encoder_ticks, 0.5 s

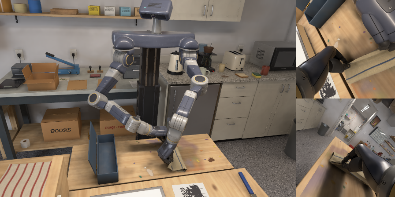R joints 52 40 -92 81 104 -56 -82, 417 -7 42, 1 44 -90, 1 90 44, 0, tips 12 39 125, 20 49 125, 6 45 63, -10 43 56, -22 42 51. L joints -12 75 -95 23 98 -68 -58, 578 -29 42, 1 44 -90, 1 90 44, 0, tips 18 -41 125, 16 -52 126, 6 -45 63, -10 -43 56, -22 -42 51. Torso joints 672. Base. Camera 1336 -342 777, -87 21 -44, 21 98 5
2638,2507,1001,2965,3229,1416,1119,0,12,39,125,20,49,125,6,45,63,-10,43,56,-22,42,51,1910,2899,971,2310,3159,1275,1392,0,18,-41,125,16,-52,126,6,-45,63,-10,-43,56,-22,-42,51,672,0,0,2048

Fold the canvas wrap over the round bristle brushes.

2638,2507,1001,2965,3229,1416,1119,0,16,55,120,19,37,120,6,44,63,-10,43,56,-21,41,52,1910,2899,971,2310,3160,1275,1391,0,16,-56,120,18,-38,120,6,-45,63,-10,-44,55,-21,-42,51,672,0,0,2048
